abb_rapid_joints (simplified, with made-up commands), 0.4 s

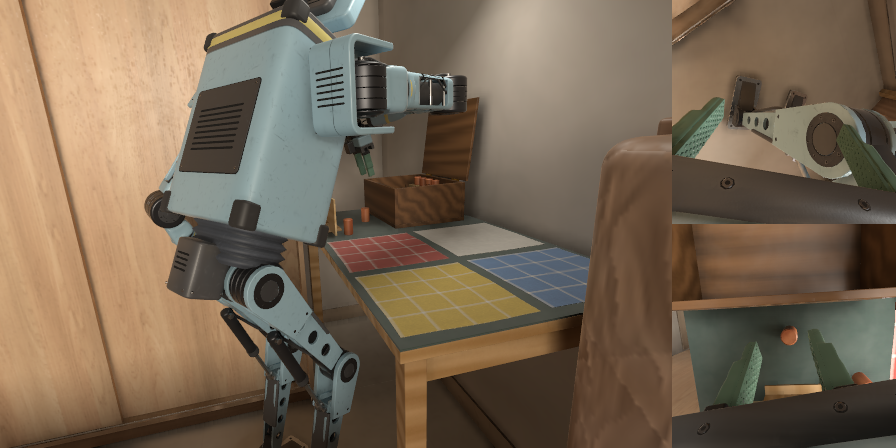R joints 115 11 -91 115 -103 99 -51, 396 -5 950, 25 -12 -96, -43 -90 0, 46. L joints -17 13 -3 83 -120 34 -28, 93 234 463, 24 -43 -87, 9 -88 46, 110. Torso joints 424. Base. Camera -558 -711 1073, 72 65 -24, 66 -75 -6
T_ROB_R: MoveAbsJ [114.5,10.9,-91.3,115.3,-103.2,99.1,-50.8], v10, fine, tool0;
T_ROB_R: g_MoveTo 46.4;
T_ROB_L: MoveAbsJ [-17.0,13.1,-3.4,83.0,-119.9,34.1,-28.2], v10, fine, tool0;
T_ROB_L: g_MoveTo 110.0;
Set_torso [424.5];
Set_base [0.0,0.0,0.0];

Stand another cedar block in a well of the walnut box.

T_ROB_R: MoveAbsJ [108.0,9.4,-98.6,113.7,-112.1,94.3,-49.1], v200, fine, tool0;
T_ROB_L: MoveAbsJ [-17.0,13.2,-3.4,82.9,-119.8,34.0,-28.3], v10, fine, tool0;
Set_base [-0.2,0.0,0.0];
